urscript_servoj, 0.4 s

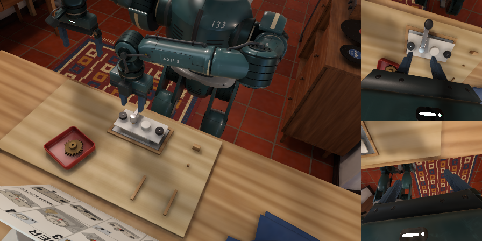R joints 130 83 -102 130 -68 107 44, 293 -330 174, 0 0 -100, 11 -99 0, 110. L joints 110 0 -98 85 111 -85 82, 401 -84 130, 0 0 -100, 0 100 0, 46. Torso joints 359. Base. Camera 875 207 737, -62 -17 -77, -39 91 11
servoj([2.2621, 1.4532, -1.7878, 2.2725, -1.1927, 1.8750, 0.7628]) # right
rq_move(1) # right
servoj([1.9217, 0.0063, -1.7020, 1.4812, 1.9361, -1.4779, 1.4374]) # left
rq_move(149) # left
set_torso([0.359])
set_base([0.000, 0.000, 0.0000])

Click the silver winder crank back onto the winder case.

servoj([2.2620, 1.4523, -1.7879, 2.2725, -1.1925, 1.8746, 0.7635]) # right
servoj([1.9744, 0.1406, -1.7007, 1.6198, 1.9679, -1.4851, 1.4381]) # left
rq_move(120) # left
